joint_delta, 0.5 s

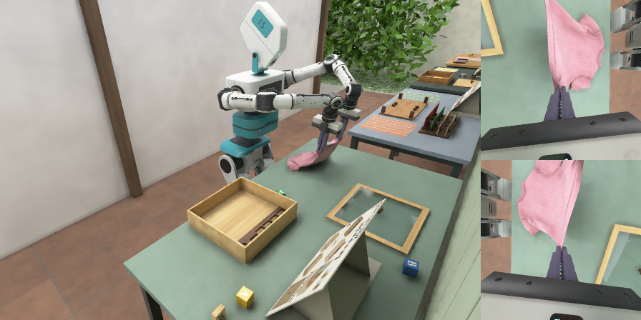R joints 102 15 -101 71 109 -91 -37, 506 -72 173, -13 0 -99, 99 2 -13, 3. L joints 116 22 -123 78 124 -80 -45, 502 148 174, -14 0 -99, -99 -2 14, 3. Torso joints 360. Base. Camera 1051 -1226 801, -60 64 -48, 74 67 -3

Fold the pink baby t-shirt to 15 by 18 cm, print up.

R475480473438472544454503 L450469496434469537477498 T498 B500500500
